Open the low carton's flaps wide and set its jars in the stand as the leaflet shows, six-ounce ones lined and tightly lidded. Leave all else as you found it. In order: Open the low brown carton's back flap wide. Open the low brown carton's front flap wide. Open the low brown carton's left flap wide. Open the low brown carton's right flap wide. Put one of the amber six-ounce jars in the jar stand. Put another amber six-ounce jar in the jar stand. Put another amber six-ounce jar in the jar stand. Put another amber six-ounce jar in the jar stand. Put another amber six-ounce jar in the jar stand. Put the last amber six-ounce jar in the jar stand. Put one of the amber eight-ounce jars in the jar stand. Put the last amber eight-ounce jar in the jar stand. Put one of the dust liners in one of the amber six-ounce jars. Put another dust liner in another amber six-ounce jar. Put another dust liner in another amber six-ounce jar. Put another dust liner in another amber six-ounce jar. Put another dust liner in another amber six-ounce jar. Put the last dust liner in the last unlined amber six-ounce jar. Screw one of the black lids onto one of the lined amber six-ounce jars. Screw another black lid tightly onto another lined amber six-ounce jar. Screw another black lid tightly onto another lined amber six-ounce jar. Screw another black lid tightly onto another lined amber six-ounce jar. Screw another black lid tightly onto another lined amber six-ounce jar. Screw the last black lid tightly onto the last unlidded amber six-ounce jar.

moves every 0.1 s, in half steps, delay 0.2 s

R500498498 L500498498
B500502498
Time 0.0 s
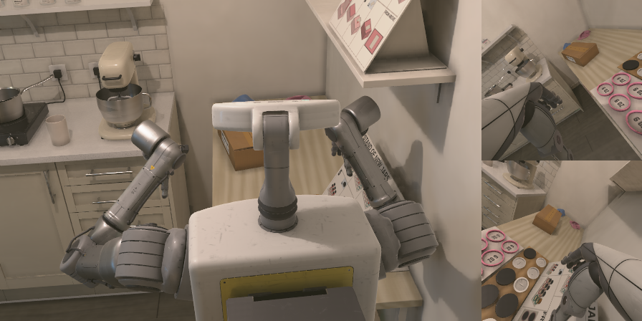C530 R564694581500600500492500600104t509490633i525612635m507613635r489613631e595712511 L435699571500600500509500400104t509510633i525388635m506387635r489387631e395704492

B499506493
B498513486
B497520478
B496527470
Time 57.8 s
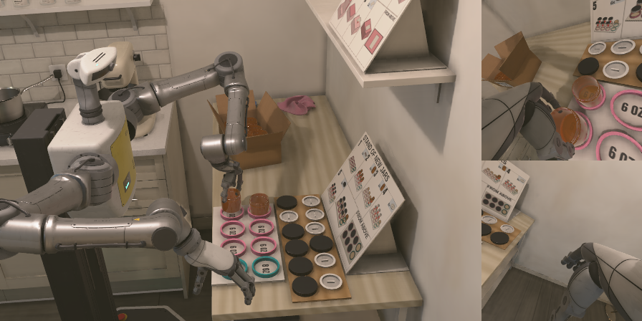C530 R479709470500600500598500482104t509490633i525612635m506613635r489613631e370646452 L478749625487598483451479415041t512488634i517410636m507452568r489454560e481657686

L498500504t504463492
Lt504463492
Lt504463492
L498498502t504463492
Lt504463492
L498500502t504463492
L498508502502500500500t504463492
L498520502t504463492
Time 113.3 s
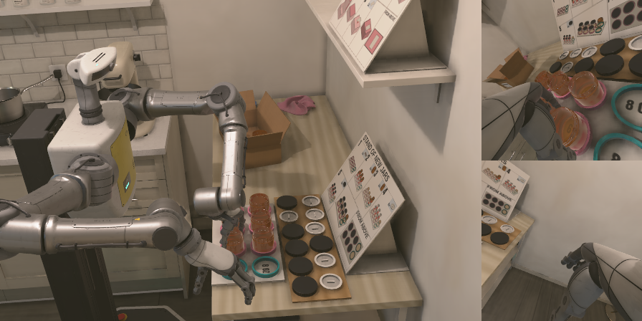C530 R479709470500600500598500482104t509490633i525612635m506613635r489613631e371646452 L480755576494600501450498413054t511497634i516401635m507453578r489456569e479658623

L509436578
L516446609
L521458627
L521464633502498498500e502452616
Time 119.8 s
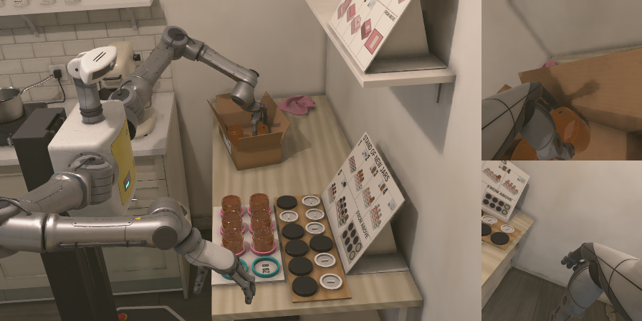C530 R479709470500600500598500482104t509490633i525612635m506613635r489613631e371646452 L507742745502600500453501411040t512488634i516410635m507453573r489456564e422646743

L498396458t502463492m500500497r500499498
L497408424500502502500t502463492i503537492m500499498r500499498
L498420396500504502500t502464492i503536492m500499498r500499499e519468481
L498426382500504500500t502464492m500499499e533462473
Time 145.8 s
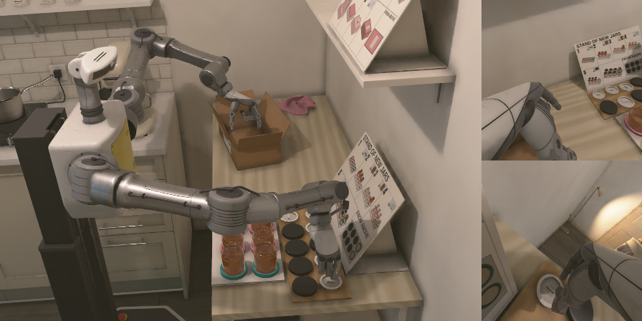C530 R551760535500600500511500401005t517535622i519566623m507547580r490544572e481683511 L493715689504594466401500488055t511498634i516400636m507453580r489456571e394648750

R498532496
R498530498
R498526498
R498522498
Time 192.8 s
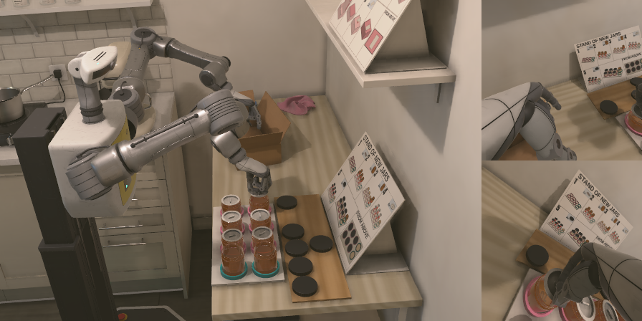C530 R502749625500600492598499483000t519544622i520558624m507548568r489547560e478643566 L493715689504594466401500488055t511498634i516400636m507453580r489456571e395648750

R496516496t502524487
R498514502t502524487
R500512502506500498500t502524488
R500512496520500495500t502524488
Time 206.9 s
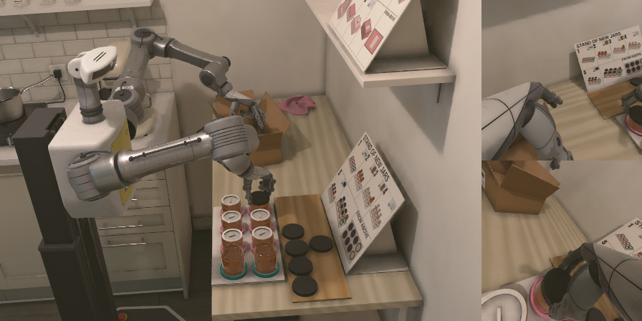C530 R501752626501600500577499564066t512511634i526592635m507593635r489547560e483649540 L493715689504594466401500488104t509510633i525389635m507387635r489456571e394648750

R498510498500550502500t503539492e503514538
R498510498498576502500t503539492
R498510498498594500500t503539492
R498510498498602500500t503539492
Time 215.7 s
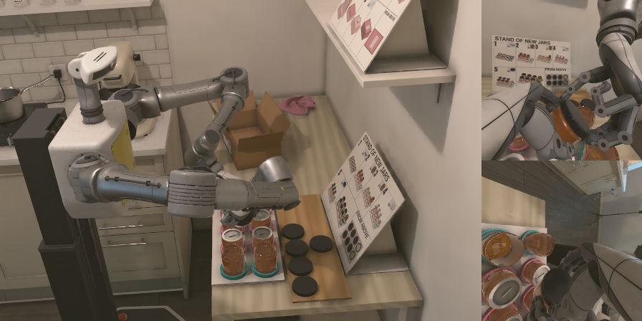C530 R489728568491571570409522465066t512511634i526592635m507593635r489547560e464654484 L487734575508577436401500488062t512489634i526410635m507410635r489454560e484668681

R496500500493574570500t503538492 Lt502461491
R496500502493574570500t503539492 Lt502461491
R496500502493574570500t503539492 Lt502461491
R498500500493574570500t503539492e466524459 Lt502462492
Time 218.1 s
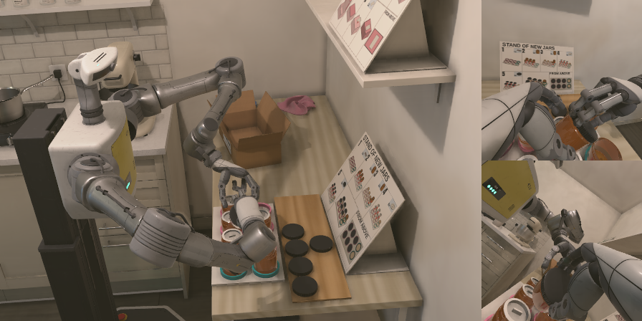C530 R488729568491571570482429568065t512511634i526593635m506593636r489547560e448665465 L486723586509576436401500487078t511496634i526402636m507402636r489454564e478658694

R510500550491454462500t505538492 L495448628504502502500i500494500m500494500r500502505e389444642
R514500565484442453500t505538492 L499460634508502502500i500499500m500498500e371450637
R517500577480432445500t505538492 L503478634510500502500e364466621
R519500583478424443500t505538492 L509492636514500501500e362482605
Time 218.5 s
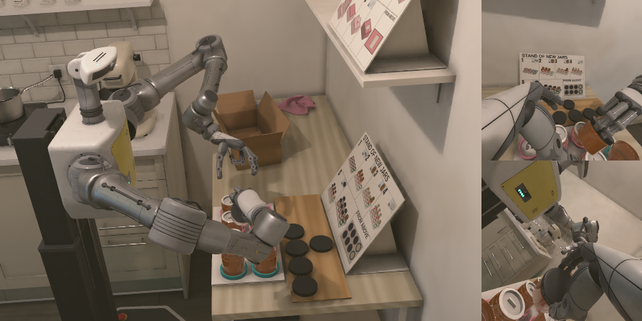C530 R490729576490577563444443561065t512511634i526593635m506593636r489547560e461662477 L485712611508578438401501488094t510504634i526393636m507394636r489457571e457646721

R519500585474420449500t505538492 L513500636516500503500e363492589
R519500585470418455500t505538492 L515504636516500503500e369500573
R517500585466416459500t505538492 L515506634516500503500
R515498585465414461500t505538492e536454707 L513504632516500501500
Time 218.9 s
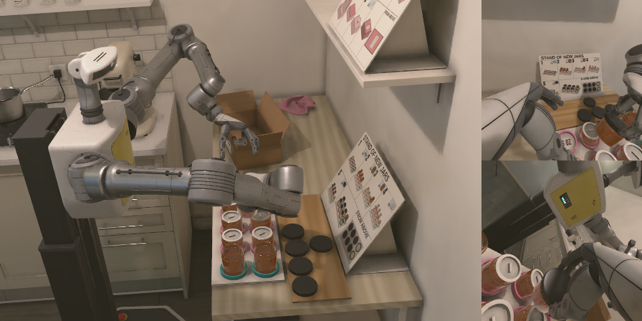C530 R494730593491589544405479523065t512511634i526593635m506593636r489547560e477652508 L487712640507584447401500487094t510504634i526394636m507394635r489457571e428644740

R515500583467412465500t505538492e516468710 L513504630518500501500
R515502583471410471500t505538492e498486708 L513506630518500501500
R517502583475406477500t505538492e483508697 L515506626518502503500
R517506581477404483500t505538492e471526683 L514506618516502501500
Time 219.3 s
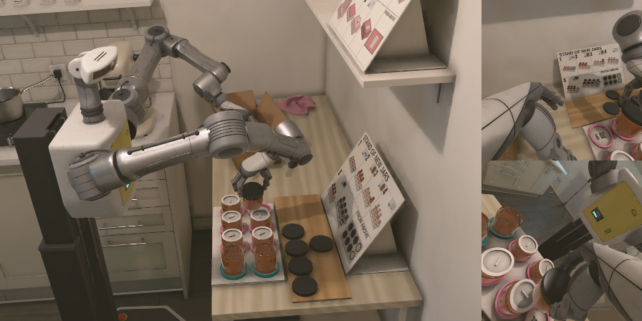C530 R498731610494598518407502463065t512511634i526593635m506593636r489547560e481645549 L490714668506590457401500487094t510504634i526394636m507394635r489457571e405646748

R515514573481404487500t505538492e460528662 L512504594514500501500
R510526560484404489500t504538492e457526632 L506502564510500500500
R505544536492410490500t504538492e465516587 L501498528506500500500
R501552514496418494500t504538492e478508549 L498498506
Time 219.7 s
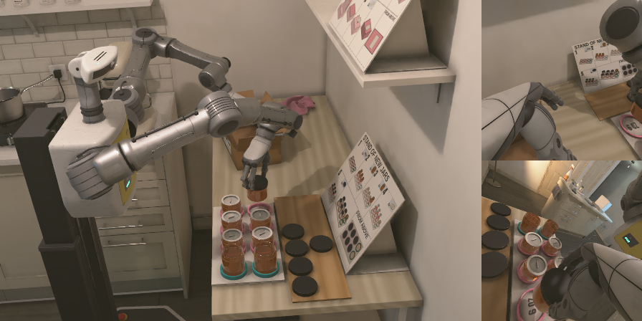C530 R502735624497600502452500412065t512511634i526593635m506593636r489547560e474649581 L493715689504594465401500488094t510504634i526394636m507394635r489457571e394648749

R498548500500438496500t504538492e493510518
R496532498500458498500t504538492e502514502
R496516496500478500500t504538492e506516498
R498504498t504538492e502508498
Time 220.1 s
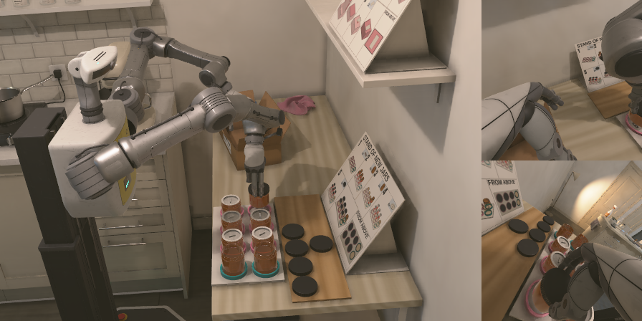C530 R502744627499600499497499400065t512511634i526593635m506593636r489547560e472651586 L493715690504594466401500488094t510504634i526394636m507394635r489457571e394648750

Rt504538492
Rt504538492
Rt504538492
Rt504538492
R498498494t504538492 L498498494
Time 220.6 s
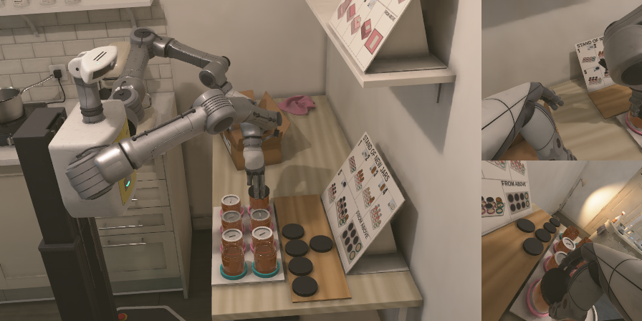C530 R502745627499600499500499400065t512511634i526593635m506593636r489547560e472651586 L493715690504594466401500488094t510504634i526394636m507394635r489457571e394648750

R498498492t504538492 L500496492
Rt504538492
Rt504538492
Rt504538492
Rt504538492
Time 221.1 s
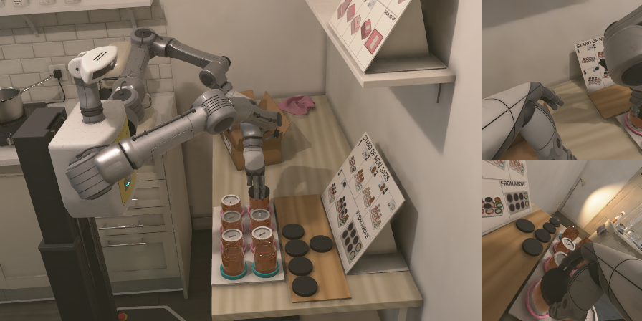C530 R502745626499600499500499400065t512511634i526593635m506593636r489547560e472651585 L493715689504594466401500488094t510504634i526394636m507394635r489457571e395648749

R496500498500500498500t504538492
R496512498498500498500t504538492
R496522500t504538492e504534508
R496526500498500500500t504538492e508542504
R496526498t504538492e508538502
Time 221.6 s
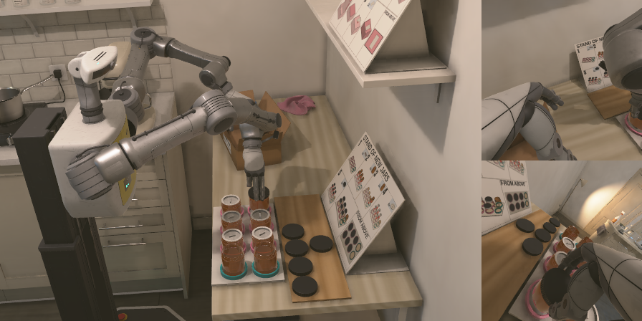C530 R502747626500600498500498400065t512511634i526593635m506593636r489547560e473653586 L493715689504594466401500488094t510504634i526394636m507394635r489457571e394648749

R498524496t504538492e506532502 L498498496
R498520498t504538492e504528500
R496510498t504538492e504522500
Rt504538492e500510504
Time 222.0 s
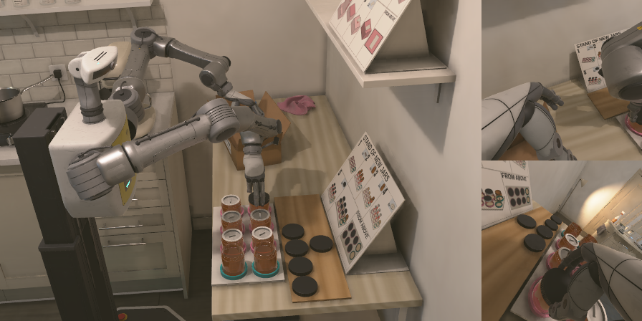C530 R502753626500600498500498400065t512511634i526593635m506593636r489547560e474659586 L493715689504594466401500488094t510504634i526394636m507394635r489457571e395648749

Rt504538492
Rt504538492
Rt502525496i497486499m501487498
Rt500506500i499497500m500497500
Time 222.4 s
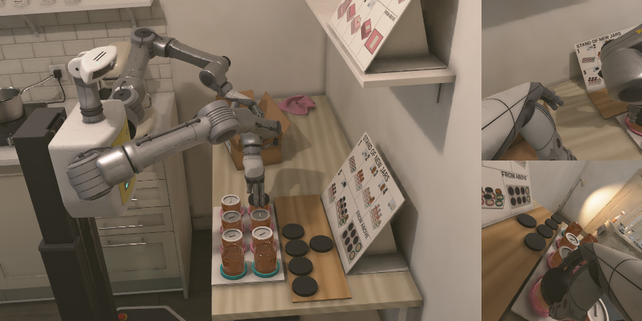C530 R502753626500600498500498400066t512511634i526593635m507593636r489547560e474659586 L493715689504594466401500488094t510504634i526394636m507394635r489457571e395648749

Rt500499500i500501500m500501500
hold
Ri500501500m500501500
Rt500501500i500501500m500501500
Rt500497500i500504500m500504500
Rt499493500i500507500m500508500r500498504
Rt498490500i500509500m500509500r500499506
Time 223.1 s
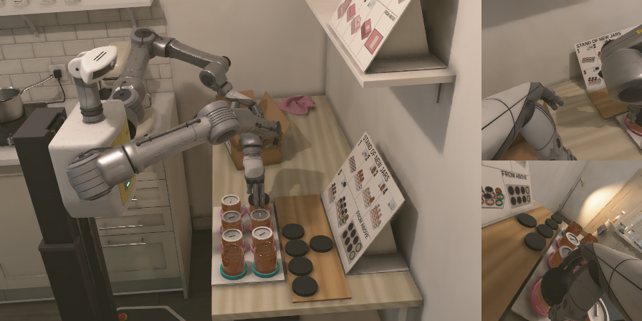C530 R502753626500600498500498400071t512508634i526595635m506595636r489547560e474660586 L493715689504594466401500488094t510504634i526394636m507394635r489457571e395648749

Rt499493500r500499506
Rt500498500i500502500m500501500r500499506
Ri500499500
Ri499498500m500497500r500499503
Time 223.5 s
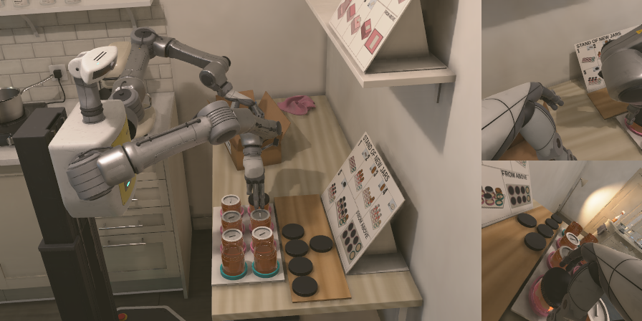C530 R502753626500600498500498400089t510499634i526604635m506605636r489545567e474660586 L493715689504594466401500488094t510504634i526394636m507394635r489457571e395648749

Ri500498500r500499502
R498492498
R498470498500496500500i500499500
R502452494500490500500
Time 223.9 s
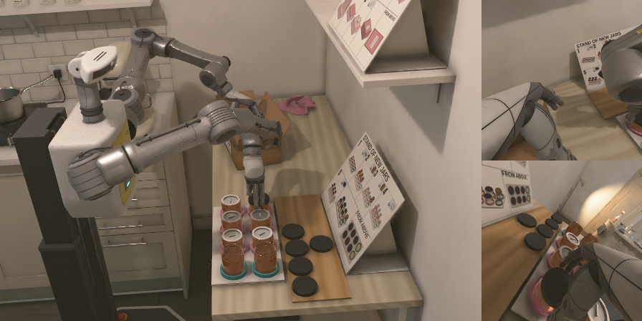C530 R502753626500600498500498400086t510500634i526602636m506602636r489543571e474659586 L493715689504594466401500488094t510504634i526394636m507394635r489457571e395648749

R509450484500484500500
R523460469502476500500
R542478446502464500500
R561494426502456500500
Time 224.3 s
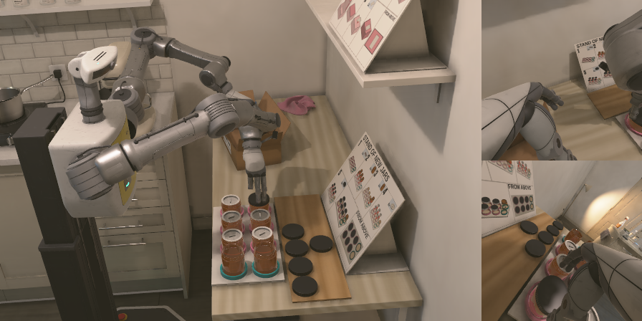C530 R503745624500600498508498400086t510500634i526602635m506602636r489543571e474653583 L493715689504594466401500488094t510504634i526394636m507394635r489457571e395648749

R575502409500448500500
R578510405500442500500
R571534411502442500500
R557556428502448500500
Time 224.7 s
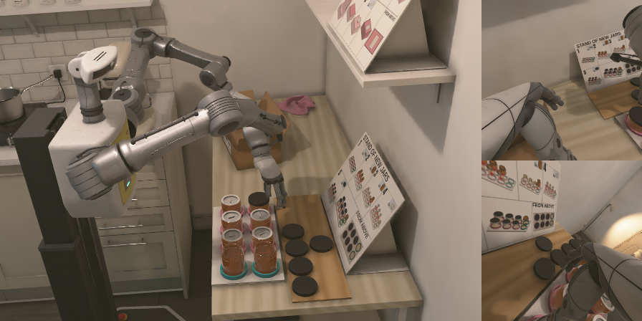C530 R519745607500600499546499411086t510500634i526602635m506602636r489543571e478644566 L493715689504594466401500488094t510504634i526394636m507394635r489457571e395648749

R538562451500460500500
R523548471500474498500
R508524488
hold
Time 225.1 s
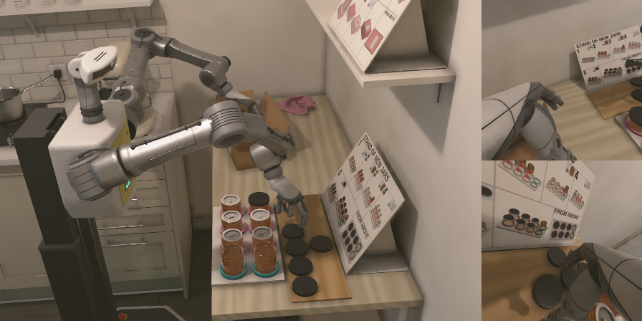C530 R528755596499600499569500427086t510500634i526602635m506602636r489543571e481647557 L493715689504594466401500488094t510504634i526394636m507394635r489457571e394648749

hold
R498498498
R500504498
R500516498
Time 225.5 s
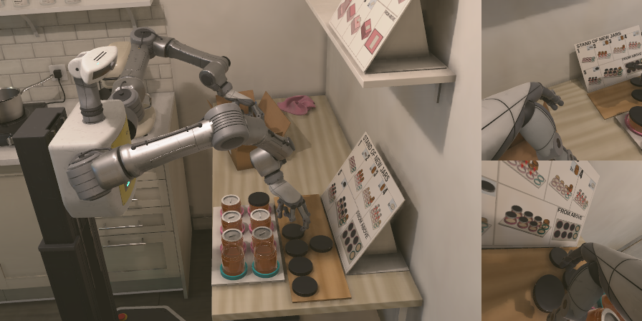C530 R529757596500600500570500429086t510500634i526602635m506602636r489543571e482649556 L493715689504594466401500488094t510504634i526394636m507394635r489457571e394648749

R498526498
R498530498
R498530498
R498528498
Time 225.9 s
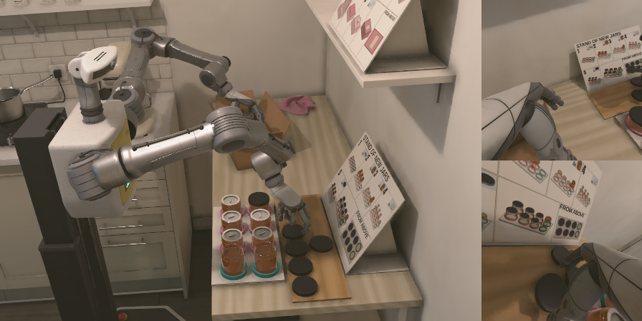C530 R529761596500600500570500429086t510500634i526602635m506602636r489543571e482652557 L493715689504594466401500488094t510504634i526394636m507394635r489457571e394648749

R498524498
hold
hold
hold
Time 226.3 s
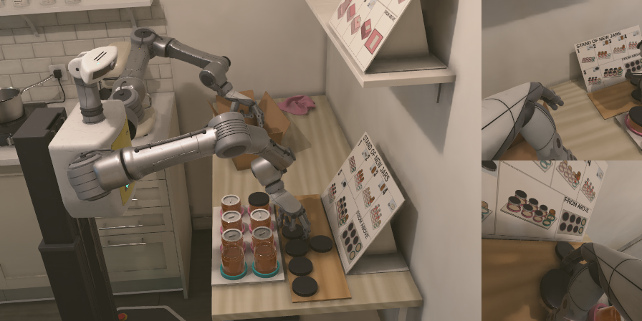C530 R529766596500600500570500429086t510500634i526602635m506602636r489543571e483656558 L493715689504594466401500488094t510504634i526394636m507394635r489457571e394648750

Rt500502500i500498500m500498500
Rt501505500i500495500m500495500
hold
Rt501505500i500495500m500495500
Rt501505500i500495500m500495500
Rt501505500i500495500m500495500
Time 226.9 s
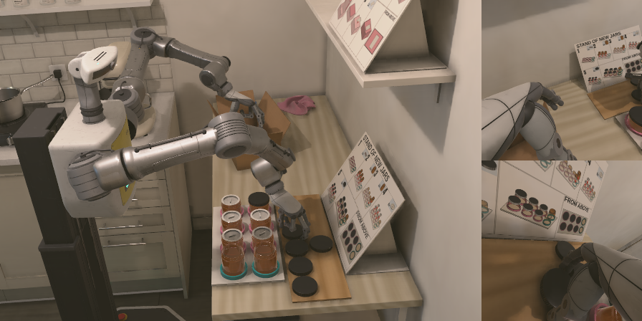C530 R529766596500600500570500429075t511505634i526596635m506597635r489543571e483656558 L493715689504594466401500488094t510504634i526394636m507394635r489457571e394648750

Rt501505500i500495500m500495500
Rt500500501i500501500m500499500
Rt500511500i500495500m500495499r500500499
Rt502526497i499488499m500489498r500500497
Rt503539492i498481498m500482496
Rt503538492i498481498m500482496r500500497
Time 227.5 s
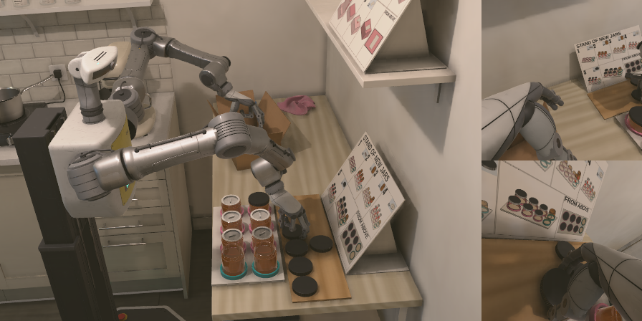C530 R529766596500600500570500429067t512509634i526592635m506593635r489543570e483656558 L493715689504594466401500488094t510504634i526394636m507394635r489457571e394648750

Rt503539492i498479498m500479496r500500497
Rt503538492r500500497
Rt503539492r500500497
Rt503539492r500501497
Rt503539492r500501497
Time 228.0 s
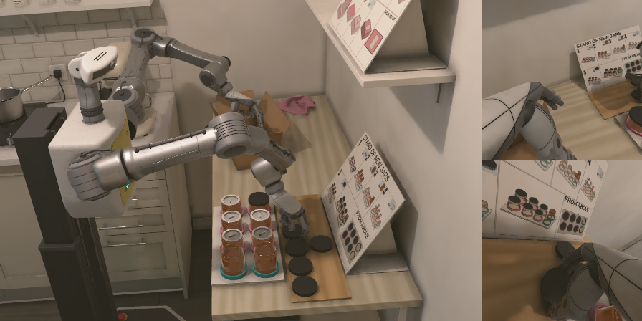C530 R529766596500600500570500429066t512510634i526592635m507593635r490543566e483656558 L493715689504594466401500488094t510504634i526394636m507394635r489457571e394648750

R498492498t503539492r500501497
R498470498t503539492
R492440500502498500500t503539492r500501498
R480408507506498496500t503539492r499502499e481424487
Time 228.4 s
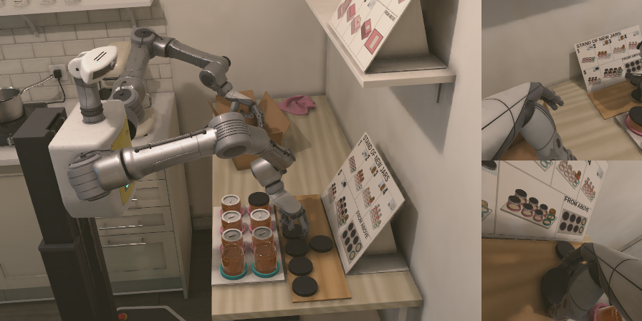C530 R529765596500600500570500429066t512510634i526592635m507592635r489545562e483654557 L493715689504594466401500488094t510504634i526394636m507394635r489457571e394648750

R461392516508496494500t503539492e474410489
R433404531510496492500t503539492
R408432544510496490500t503539492
R388468554510496490500t503539492
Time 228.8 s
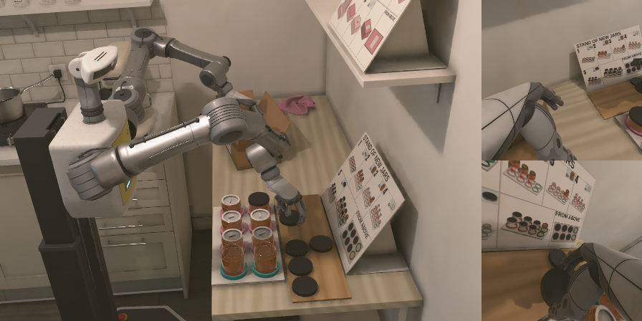C530 R526750597503600503572500430066t512510634i526592635m507592635r489546560e479641555 L493715689504594466401500488094t510504634i526394636m507394635r489457571e394648749

R378490561512494492500t503539492
R374500563512494492500t503539492
R374500561512496492500t503539492e469484579
R376500559510496492500t503539492
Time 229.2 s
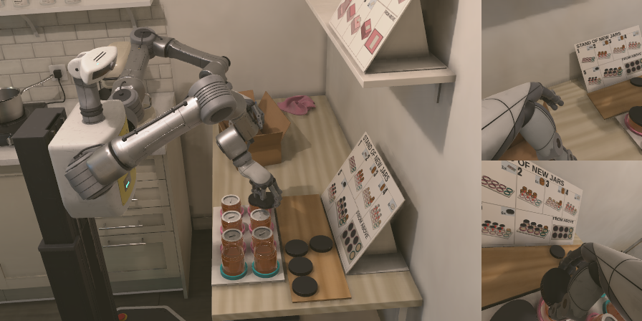C530 R502741610511599512574500433066t512510634i526592635m507592635r488547560e472628564 L493715689504594466401500488094t510504634i526394636m507394635r489457571e394648750

R390504552510496492500t503539492
R419516537t503539492m500480496
R455524520504498498500t503539492
R482516505t503539492
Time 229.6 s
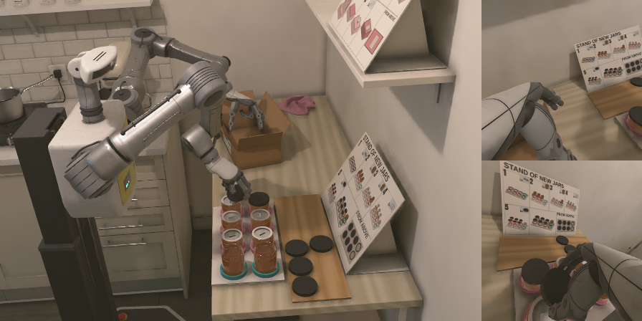C530 R481741620517597519576499435066t512510634i526592635m507592635r488547560e466626577 L493715689504594466401500488094t510504634i526394636m507394635r489457571e395648749

R494506498t503539492
Rt503539492
Rt503539492
Rt503539492
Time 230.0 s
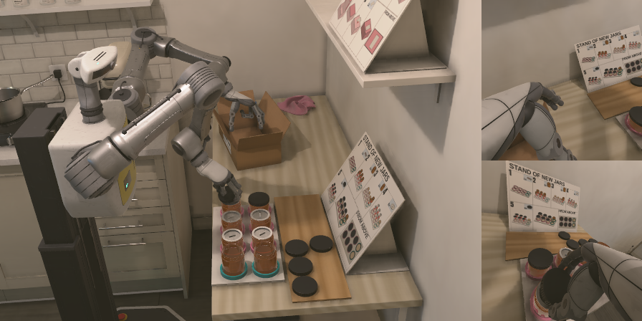C530 R475745623518596521577500436066t512510634i526592635m507592635r488547560e465629583 L493715689504594466401500488094t510504634i526394636m507394635r489457571e395648749

Rt503539492
R500498500t503539492
Rt503539492
Rt503539492
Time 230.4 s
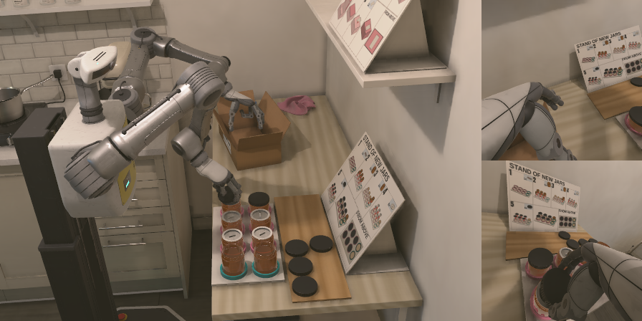C530 R475745623518596521577500436066t512510634i526592635m507592635r488547560e465629583 L493715689504594466401500488094t510504634i526394636m507394635r489457571e395648749

Rt503539492
Rt503539492
Rt503539492
R498508498t503539492
R498520498t503539492
R498522498t503539492
R500516498t503539492
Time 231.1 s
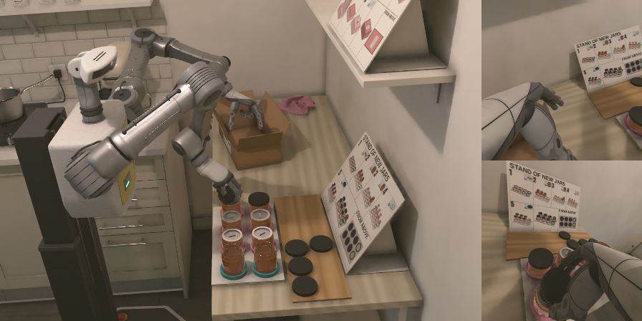C530 R475746623517596521577500436066t512510634i526592635m507592635r488547560e465631584 L493715689504594466401500488094t510504634i526394636m507394635r489457571e395648749

R502508502t503539492
R506502508t503539492
R508502510492500506500t503539492
R508506510481500517500t503539492
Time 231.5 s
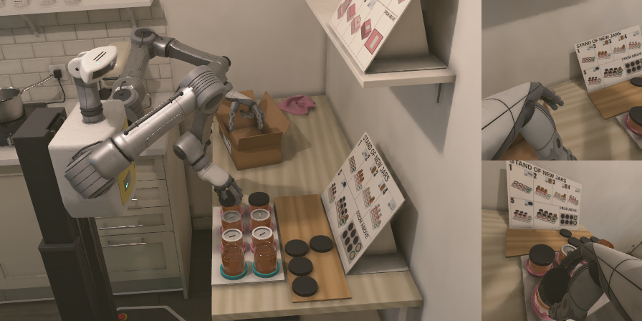C530 R476749624518596521577500436066t512510634i526592635m507592635r488547560e466633585 L493715689504594466401500488094t510504634i526394636m507394635r489457571e395648749

R506508508473500523500t503539492
R504510506471500525500t503539492
R500510502481500519500t503539492
R496508496t503539492
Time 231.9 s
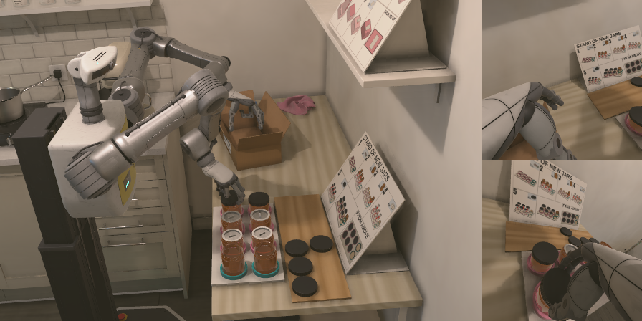C530 R477751626506600506576499436066t512510634i526592635m507592635r488547560e468638585 L493715689504594466401500488094t510504634i526394636m507394635r489457571e395648749

R494504494t503539492
Rt503539492
Rt503539492
Rt503539492
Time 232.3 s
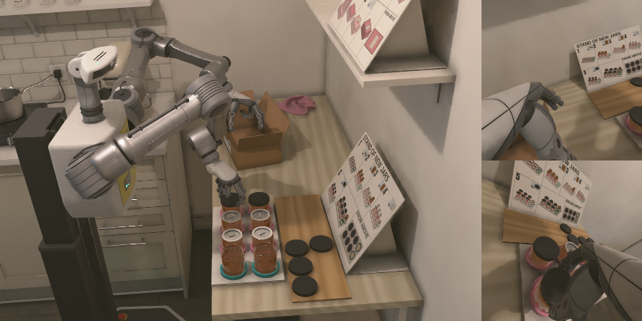C530 R477752625500600500576500435066t512510634i526592635m507593635r488547560e469639585 L493715689504594466401500488094t510504634i526394636m507394635r489457571e395648749

R498502498500500500500t503539492
R498506498t503539492
R498510498t503539492
R498510498500516500500t503539492
R498510498500540500500t503539492
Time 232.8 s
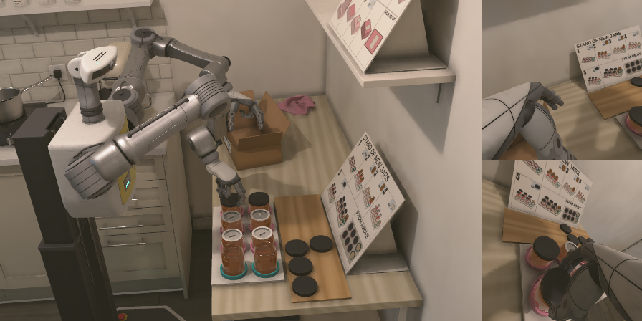C530 R477752625500600500576500435066t512510634i526592635m507592635r488547560e469639585 L493715689504594466401500488094t510504634i526394636m507394635r489457571e395648749

R498510498502568500500t503539492e508540512
R498510498502590500500t503539492e512548510
R498510498500602500500t503539492
R498510498500604500500t503539492
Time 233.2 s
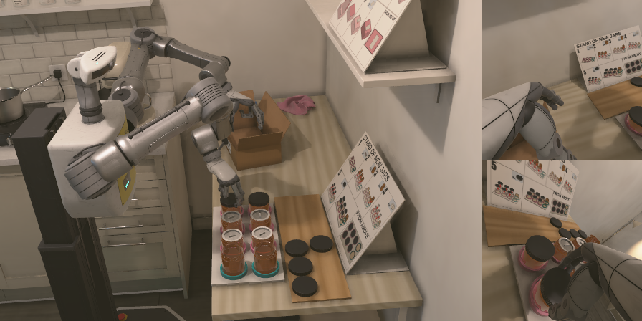C530 R477752625500600500550500414066t512510634i527592635m507593635r488547560e470645586 L493715689504594466401500488094t510504634i526394636m507394635r489457571e395648749

R498510498500604500500t503539492
R498510498502602500500t503539492
R498510498502602500500t503539492i497479498
R498510498500604500500t503539492e526542455
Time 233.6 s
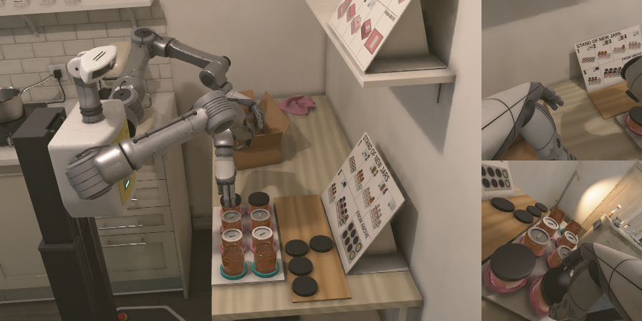C530 R477752625500600500479499402066t512510634i527592635m507593635r488547560e475655582 L493715689504594466401500488094t510504634i526394636m507394635r489457571e395648749

R498510498500604500500t503539492
R498510498502604500500t503539492
R498510496502604500500t503539492
R498510496502604500500t503539492
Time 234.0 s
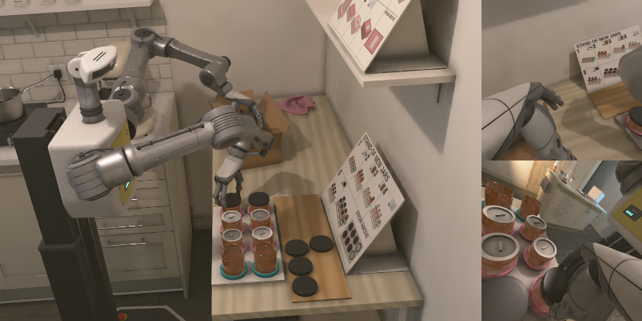C530 R477752625500600500419500441066t512510634i527592635m507593635r488547560e481661571 L493715689504594466401500488094t510504634i526394636m507394635r489457571e395648749

R498510498500604502500t504539492e519510411
R498510498500604502500t504539492m499480497e513498409
R498510498500590500500t504539492e507496420
R498510498502570500500t504539492
